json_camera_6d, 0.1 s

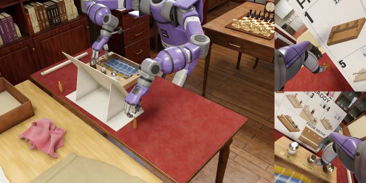R -203 -182 1625, 5 81 59, -71 44 -55, 42, tips 15 18 124, 24 75 125, 6 75 125, -10 41 66. L -15 92 1295, 5 81 59, 70 -45 55, 32, tips 15 -23 124, 24 -70 125, 6 -70 125, -10 -40 67. Base. Camera 935, -5 -81 -59
{"right": {"position": [-0.203, -0.182, 1.625], "rotation": [0.706, 0.389, -0.591, -0.706, 0.441, -0.554], "gripper": 0.042, "thumb": [0.015, 0.018, 0.124], "index": [0.024, 0.075, 0.125], "middle": [0.006, 0.075, 0.125], "ring": [-0.010, 0.041, 0.066]}, "left": {"position": [-0.015, 0.092, 1.295], "rotation": [-0.708, -0.392, 0.587, 0.705, -0.445, 0.553], "gripper": 0.032, "thumb": [0.015, -0.023, 0.124], "index": [0.024, -0.070, 0.125], "middle": [0.006, -0.070, 0.125], "ring": [-0.010, -0.040, 0.067]}, "base": [0.000, 0.000, 0.000]}

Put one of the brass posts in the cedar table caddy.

{"right": {"position": [-0.203, -0.182, 1.625], "rotation": [0.706, 0.389, -0.591, -0.706, 0.441, -0.553], "gripper": 0.043, "thumb": [0.015, 0.018, 0.124], "index": [0.024, 0.075, 0.125], "middle": [0.006, 0.075, 0.125], "ring": [-0.010, 0.041, 0.066]}, "left": {"position": [-0.015, 0.105, 1.305], "rotation": [-0.708, -0.392, 0.588, 0.705, -0.445, 0.552], "gripper": 0.032, "thumb": [0.015, -0.023, 0.124], "index": [0.024, -0.071, 0.125], "middle": [0.006, -0.071, 0.125], "ring": [-0.010, -0.040, 0.067]}, "base": [0.000, 0.000, 0.000]}
